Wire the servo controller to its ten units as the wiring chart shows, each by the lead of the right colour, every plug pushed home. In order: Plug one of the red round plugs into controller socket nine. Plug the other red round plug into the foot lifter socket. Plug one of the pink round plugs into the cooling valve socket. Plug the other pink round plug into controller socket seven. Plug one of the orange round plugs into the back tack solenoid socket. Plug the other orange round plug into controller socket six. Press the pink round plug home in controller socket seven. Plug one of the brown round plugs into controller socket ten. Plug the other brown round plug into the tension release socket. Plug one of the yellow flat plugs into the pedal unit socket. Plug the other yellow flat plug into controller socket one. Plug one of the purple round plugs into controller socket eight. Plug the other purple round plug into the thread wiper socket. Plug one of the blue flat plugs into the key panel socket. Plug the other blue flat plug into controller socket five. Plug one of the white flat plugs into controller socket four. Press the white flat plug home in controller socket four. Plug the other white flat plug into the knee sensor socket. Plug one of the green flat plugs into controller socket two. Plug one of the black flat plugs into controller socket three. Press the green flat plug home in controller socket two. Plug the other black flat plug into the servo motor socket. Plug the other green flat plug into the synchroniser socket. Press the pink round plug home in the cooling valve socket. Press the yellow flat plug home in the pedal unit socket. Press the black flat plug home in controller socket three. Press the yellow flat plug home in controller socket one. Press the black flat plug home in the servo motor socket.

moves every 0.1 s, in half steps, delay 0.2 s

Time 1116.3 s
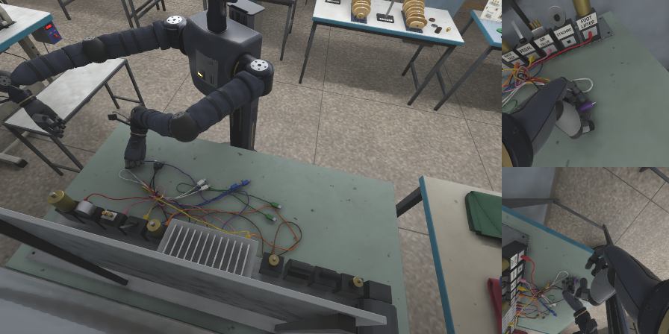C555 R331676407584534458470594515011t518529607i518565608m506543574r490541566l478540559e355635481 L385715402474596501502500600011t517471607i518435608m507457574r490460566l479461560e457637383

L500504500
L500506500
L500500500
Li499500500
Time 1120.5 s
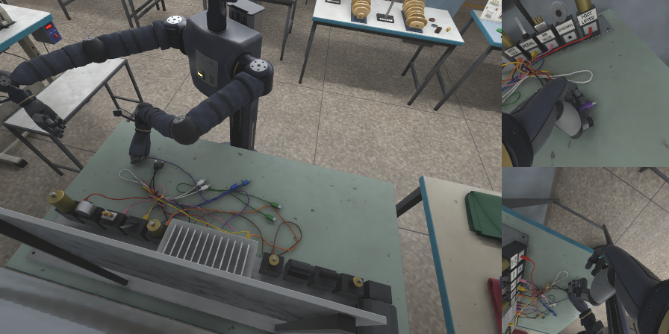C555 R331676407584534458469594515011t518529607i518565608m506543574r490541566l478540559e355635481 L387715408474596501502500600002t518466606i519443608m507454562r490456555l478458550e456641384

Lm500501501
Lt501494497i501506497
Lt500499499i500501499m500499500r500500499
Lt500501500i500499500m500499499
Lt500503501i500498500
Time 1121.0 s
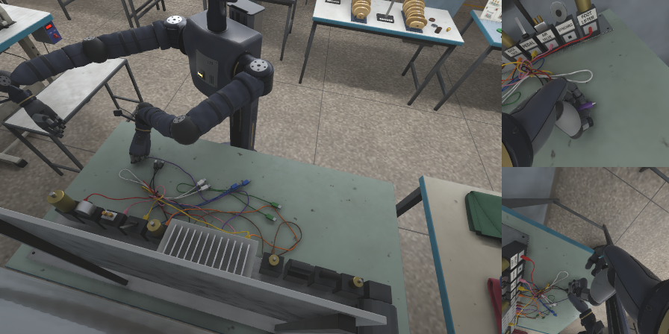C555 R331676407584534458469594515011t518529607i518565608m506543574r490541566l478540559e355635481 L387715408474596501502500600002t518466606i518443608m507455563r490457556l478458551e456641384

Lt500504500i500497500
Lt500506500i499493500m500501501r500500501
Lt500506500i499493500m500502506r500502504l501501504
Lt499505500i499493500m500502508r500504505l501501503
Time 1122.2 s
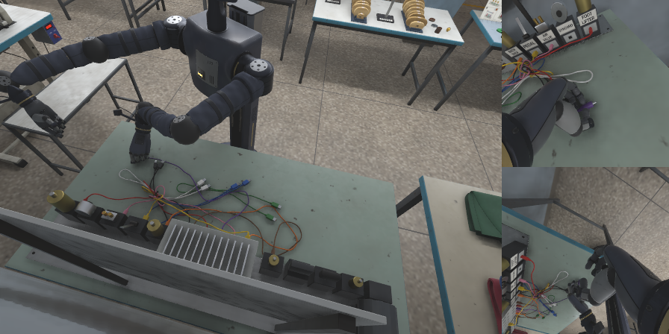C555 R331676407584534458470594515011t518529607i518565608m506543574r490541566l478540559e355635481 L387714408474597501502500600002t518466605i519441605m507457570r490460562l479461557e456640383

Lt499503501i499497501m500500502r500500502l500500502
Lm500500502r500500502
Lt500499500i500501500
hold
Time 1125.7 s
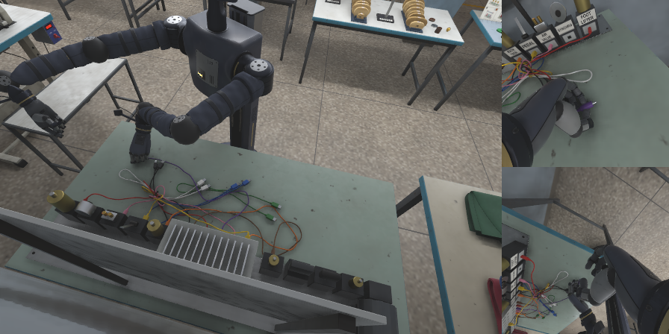C555 R331676407584534458469594515011t518529607i518565608m506543574r490541566l478540559e355635481 L387715408474596501503500600003t518467607i518442608m507457574r490460566l479461560e456641384

Lt502485491i503514490m500500497r500500497l501500497
L500502500t502483490i503515489m500500497r500500497
Lt502484491i503516490m500500497r500500497l501499497
Lt501488494i501512494m500500497r500500497
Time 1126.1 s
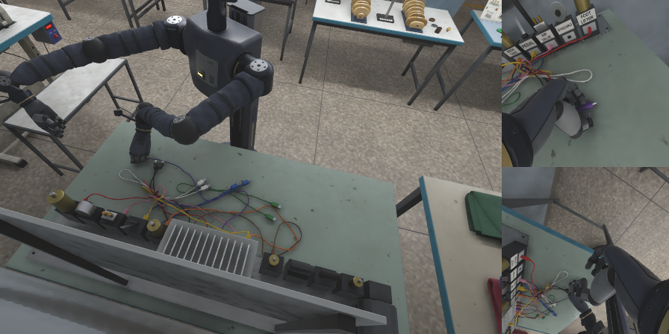C555 R331676407584534458470594515011t518529607i518565608m506543574r490541566l478540559e355635481 L387716408474597501503500600000t518465605i519444607m507457572r490460564l479461558e456641384

Lt501493497i501508497m500500497r500500497l500500498
L500502500t501493497m500500497r500500497l500500498
Lt502491496i499509495m500500497l500500498
Lt502489495i501511494m500500497r500499497l500499498
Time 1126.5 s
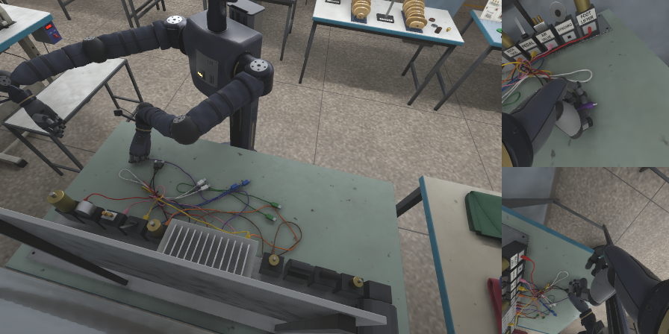C555 R331676407584534458469594515011t518529607i518565608m506543574r490541566l478540559e355635481 L387715408474596501503500600000t517465606i521444607m507457568r490460560l479460555e456641384

Lt502487493i502513492m500500497l500499498
Lt502485492i502515491m500499498
Lt503483490i504516490r500499499l500499499
Lm500499499l500499499
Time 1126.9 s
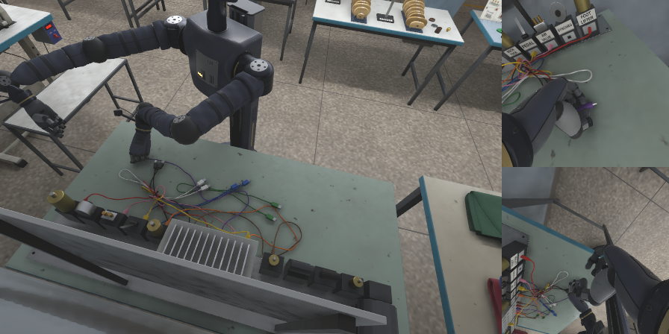C555 R331676407584534458469594515011t518529607i518565608m506543574r490541566l478540559e355635481 L387715408474596501503500600000t517465605i519444607m507457564r490459557l479459552e456641384

Lr499499499
Lr499499499
hold
hold
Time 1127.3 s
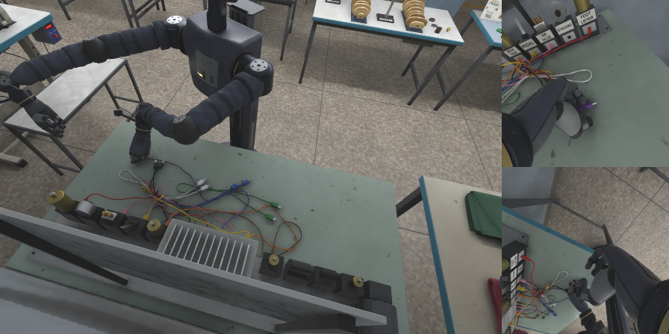C555 R331676407584534458469594515011t518529607i518565608m506543574r490541566l478540559e355635481 L387715408474596501503500600000t518465605i519444607m507455563r490458556l478458551e456641384

L503486500
L503468500
L501448496500498500500t502484491i503515491r500499500
L506438492t501489494i502511494m500499499r500499499
L516424479500496500500t501493497i501508497l500500499
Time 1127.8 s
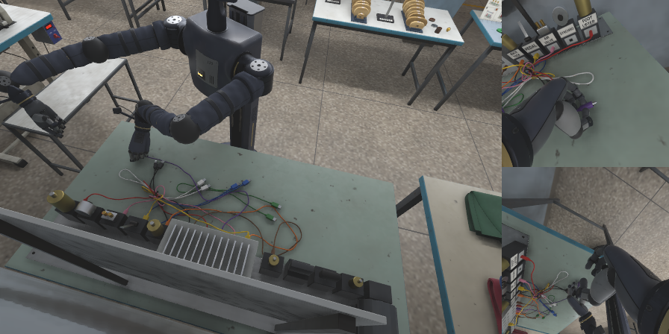C555 R331676406584534458470594515011t518529607i518565608m506543574r490541566l478540559e355635481 L388709408474597501502500600000t518465605i519444607m507455563r490458556l478458551e457637382

L527416468500494500500
L534412461500492500500t502492496i501509495
L536412459500492497500t502489494i503511493m500500501l500500501
L534414458500494497500t502488493i503513492
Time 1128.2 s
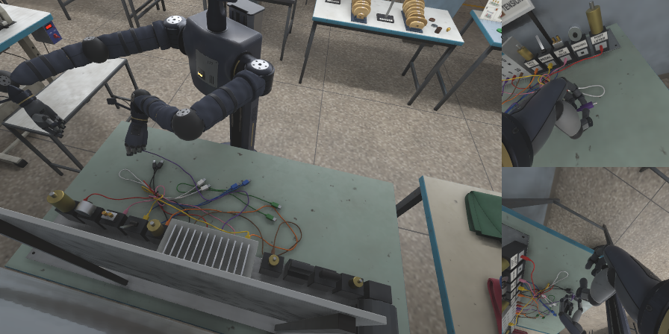C555 R331676406584534458470594515011t518529607i518565608m506543574r490541566l478540559e355635481 L393692402473596500498500600002t518465606i519443608m507454562r490457555l478458550e463627376

L536416459500494500500t502486492i500514491
L548428455500492500500t503484491i499515490l501500500
L561444451499490499500t502486492i503513492e567446474
L572464448500490500500t502484491i503515490e575454474
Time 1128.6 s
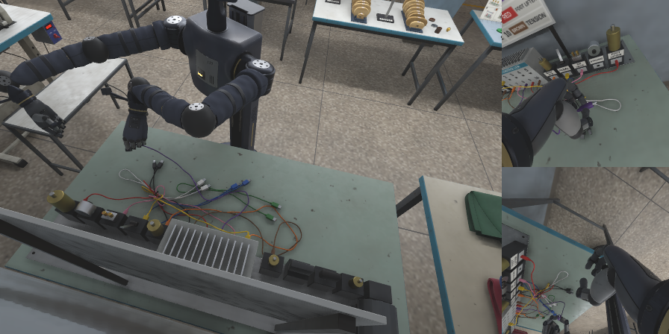C555 R331676407584534458470594515011t518529607i518565608m506543574r490541566l478540559e355635481 L401675393474597498493500600001t518465606i519444607m507454563r490457555l478458551e474616370

L581480448501492499500t502486493i503513492e585476469
L588492447501492499500t502487493e589492468
L588494447499490499500t501489494i502511493m500500499e592496474
L588492447499490499500t501492496i502508495
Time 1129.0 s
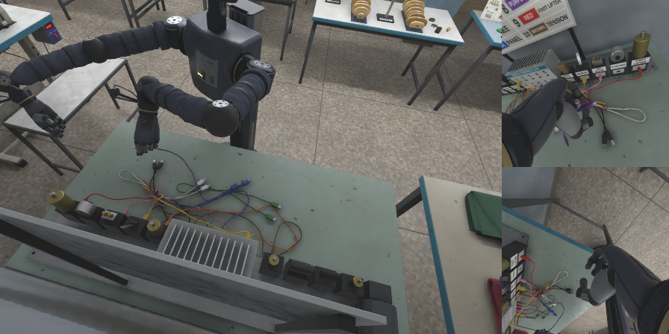C555 R331676407584534458470594515011t518529607i518565608m506543574r490541566l478540559e355635481 L418669382474597497487500599001t518465606i519444607m507454563r490457555l478458551e492610364

L587492448500490500500t501490495i501510494
L588490447500490500500t502488494i500512493
L589490445501490499500i502511493
L588490447500492497500t501492496i502508495
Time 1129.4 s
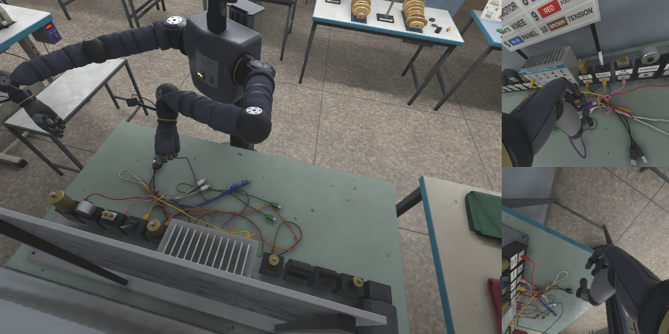C555 R331676407584534458470594515011t518529607i518565608m506543574r490541566l478540559e355635481 L437668370474596495480500598001t518465606i519444608m507454562r490457555l478458551e514611360

L587490448499492499500i502508496
L588490450500490500500
L589490451500490500500t501490495i501510494m500500501e606518527
L589490454499490499500t501488493i501512492
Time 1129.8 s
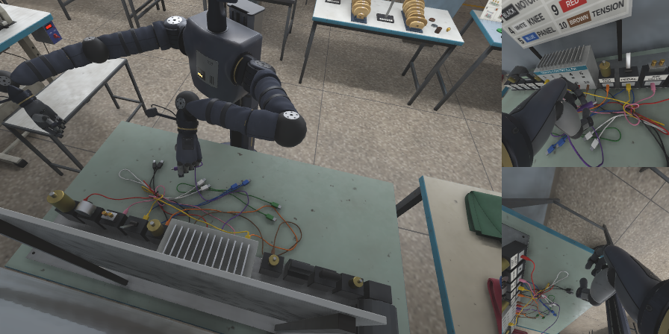C555 R331676406584534458470594515011t518529607i518565608m506543574r490541566l478540559e355635481 L456665359475597494473499596001t518465606i520444608m507454562r490457555l478458551e538615363

L591494458499490499500t501490495i501511494
L594498464500488500500t501488494i502512493
L596500469500486500500t502486493i503513492
L596500472500486500500t502487493
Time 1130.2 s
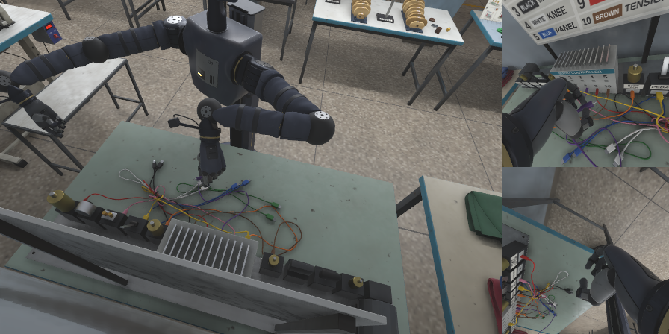C555 R331676406584534458470594515011t518529607i518565608m506543574r490541566l478540559e355635481 L476664350476597492466500594001t518465605i519444608m507454563r490457555l478458551e559621371

L596498475499488499500t502486493i502514491
L598500474499486499500t501484491i503515490
L596502472500486500500t501486493i503513492
L596504469500486500500t501485491i503515490
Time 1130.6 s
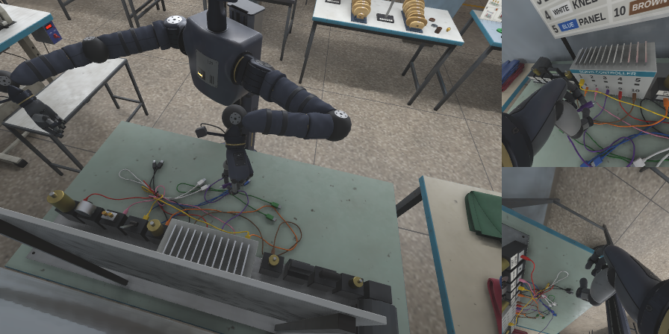C555 R331676407584534458470594515011t518529607i518565608m506543574r490541566l478540559e355635481 L497664344477597489457500590001t518465605i519444608m507454563r490457555l478458551e576630385

L596502469500486497500t502483490i504517488
L596500472500486497500e536538560
L595500474500486500500e531538560
L598508474500484500500t502487494i503513492m500500499e527532558
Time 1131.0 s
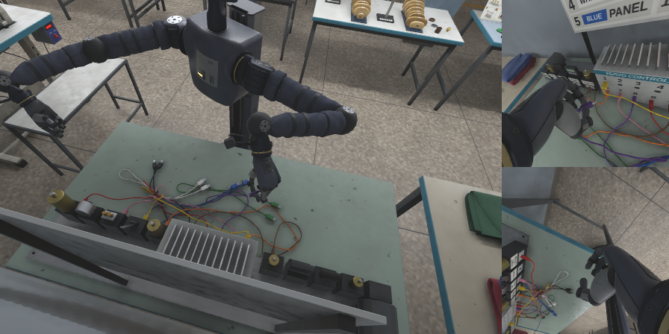C555 R331676406584534458470594515011t518529607i518565608m506543574r490541566l478540559e355635481 L517665337478597487448500585001t518465605i519444607m507454563r490457555l478458551e586638399

L599516475500480500500t502487493e524524555
L599524481499478499500t501491496i502510494e518522552
L598524482499476499500t501493497i502508496e517518548
L598522482500474500500e512514541
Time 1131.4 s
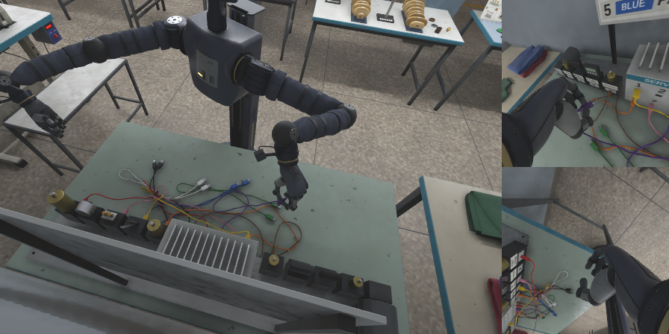C555 R331676406584534458470594515011t518529607i518565608m506543574r490541566l478540559e355635481 L539668332480597484437500578001t518465605i519444608m507454562r490457555l478458551e591644411

L596520481500474500500e508512534
L595522479499476499500t501492496i501509495m500500501e507508527
L595524479499476499500i500508495e506506523
L593522481500474500500t501491496i501510494e504506516
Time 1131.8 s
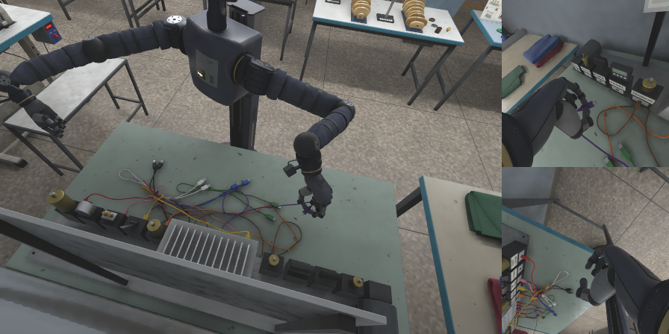C555 R331676407584534458469594515011t518529607i518565608m506543574r490541566l478540559e355635481 L560673328483597481424499565001t518465606i520444608m507454562r490457555l478458551e593647419

L593522481500474500500i501509495e501502510
L595526479499474499500t500493496i501508495e500504503
L591530475499472499500t501492496i501509495e497500494
L575548471499470499500t501490495i502510494e494498480
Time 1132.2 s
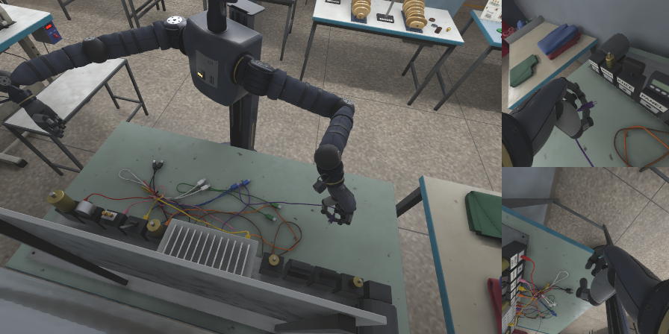C555 R331676406584534458469594515011t518529607i518565608m506543574r490541566l478540559e355635481 L580678323487597478413499549001t518465606i519444608m507454563r490457555l478458551e594648421

L560562464499468499500t501488494i502512492e492494466
L547574456501468499500t501486493i502514491e486494452
L536574451500470500500t502484491i504515489e481488440
L510572445499480499500t502483490i503517488e475482429
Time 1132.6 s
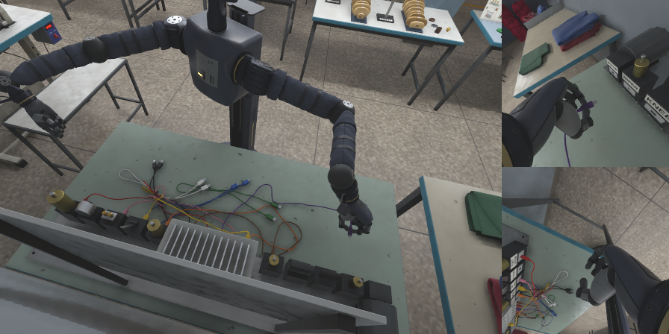C555 R331676407584534458469594515011t518529607i518565608m506543574r490541566l478540559e355635481 L594690316492597476404499528001t518465606i519444608m507454563r490457555l478458551e592647414

L488566439499490499500e469468423
L475552440499496499500e465454419
L475534446e464448426
L480522457e465462442
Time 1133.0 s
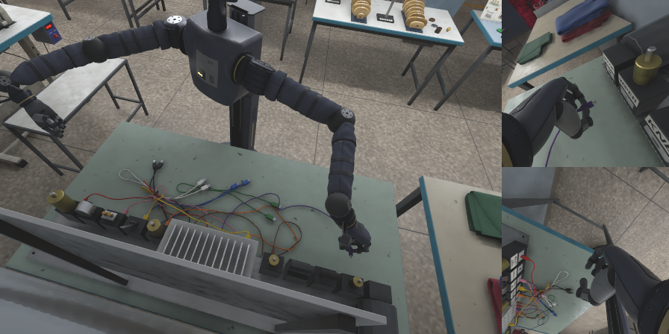C555 R331676406584534458469594515011t518529607i518565608m506543574r490541566l478540559e355635481 L594704304495597475402500518001t518465605i519444608m507454563r490457555l478458551e586640399

L487510467e472476457
L494502483
Lt502485492i504515490
Lt501489495i502511493m500500499
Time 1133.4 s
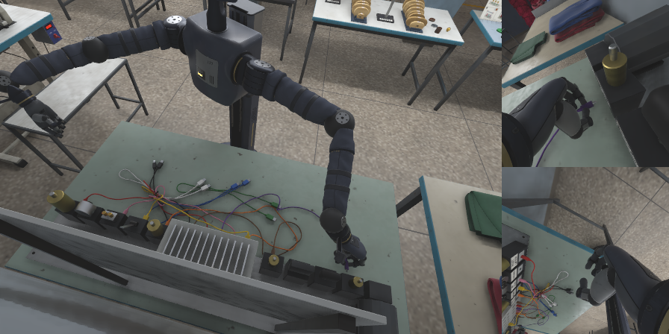C555 R331676406584534458469594515011t518529607i518565608m506543574r490541566l478540559e355635481 L592708297495597475402500518001t518465605i519444608m507454563r490457555l478458551e580634389

Lt501493497i502508495
hold
hold
L500500500
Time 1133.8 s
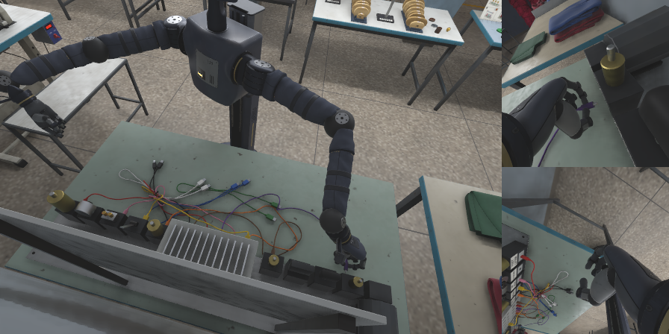C555 R331676406584534458469594515011t518529607i518565608m506543574r490541566l478540559e355635481 L592707297495597475402500518001t518465606i520444608m507454562r490457555l478458551e580634389

hold
hold
L500500500503498500500
L500500497506496500500
L499500496507494499500
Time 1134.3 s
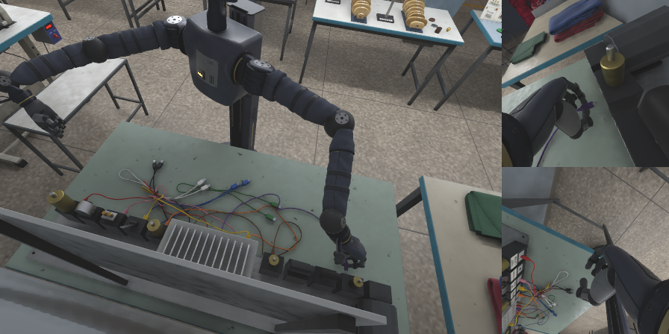C555 R331676406584534458469594515011t518529607i518565608m506543574r490541566l478540559e355635481 L592707297495597475402500518001t518465606i520444608m507454562r490457555l478458551e579634389

L499500496507492499500
L500500497510492499500
L500498497510492499500
L499498496509492497500
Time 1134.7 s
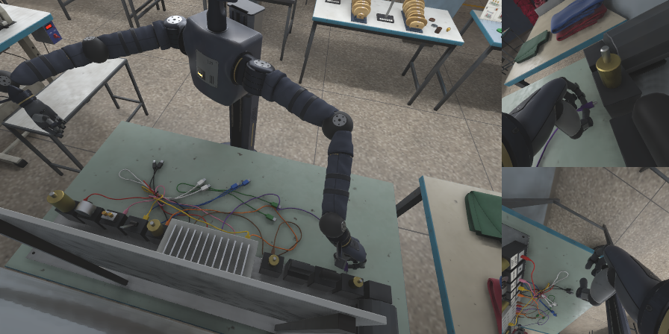C555 R331676406584534458469594515011t518529607i518565608m506543574r490541566l478540559e355635481 L592708296497598480401500513001t518465606i520444608m507454562r490457555l478458551e576633384

L499500499507494499500
L499500499506496500500
L501500499
hold
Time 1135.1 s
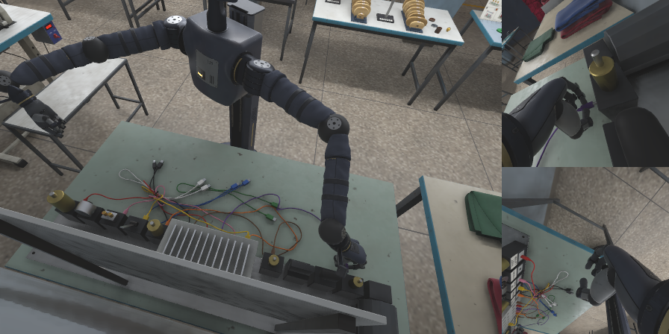C555 R331676406584534458469594515011t518529607i518565608m506543574r490541566l478540559e355635481 L591708296499599486400500509001t518465606i520444608m507454562r490457555l478458551e572631380

hold
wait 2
L499498499499502499500
L499498496497504500500
L499498496497506500500
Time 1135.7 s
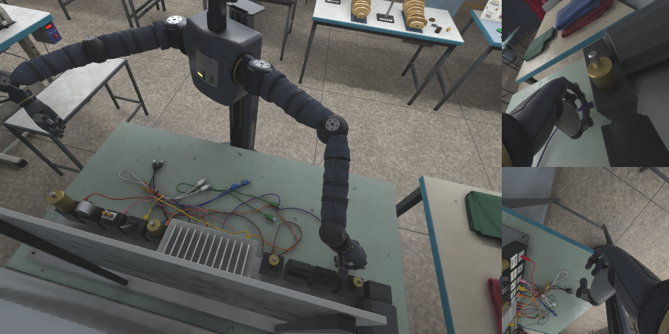C555 R331676406584534458469594515011t518529607i518565608m506543574r490541566l478540559e355635481 L592708295499599486400500508001t518465606i520444608m507454562r490457555l478458551e571631380

L499498499496506501500
L499498499496506501500
L500498497496506501500
L499498496497506500500
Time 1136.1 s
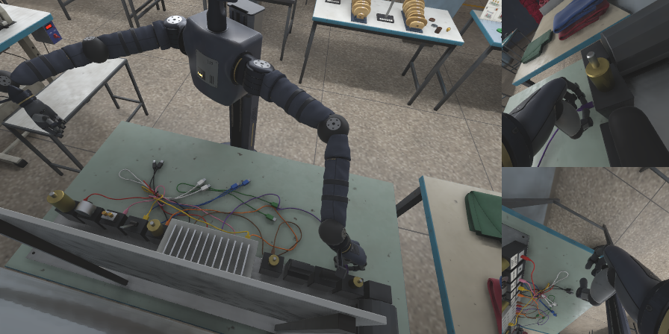C555 R331676406584534458469594515011t518529607i518565608m506543574r490541566l478540559e355635481 L591707294498599484401500512001t518465606i520444608m507454562r490457555l478458551e573632382

L500500497497504500500
L499500499497502500500
L500500500
hold
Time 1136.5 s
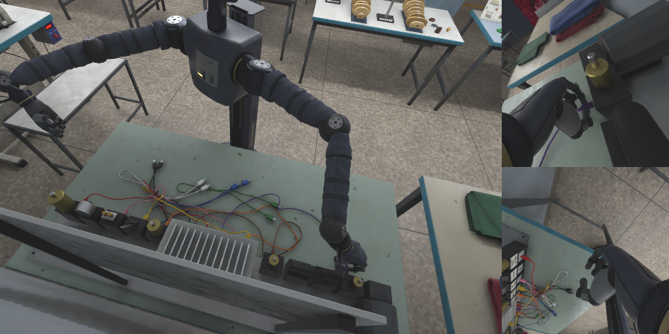C555 R331676406584534458469594515011t518529607i518565608m506543574r490541566l478540559e355635481 L591707294497598482401500516001t518465606i520444608m507454562r490457555l478458551e574632383

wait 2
L500500500500502500500
L499498499500504500500
L500498497
L500498497497502500500
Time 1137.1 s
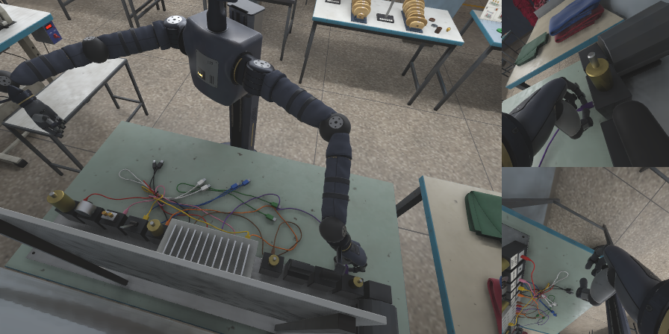C555 R331676406584534458469594515011t518529607i518565608m506543574r490541566l478540559e355635481 L591707294497598481401500517001t518465606i520444608m507454562r490457555l478458551e574632383

L499500499
L499500499
hold
L500500497
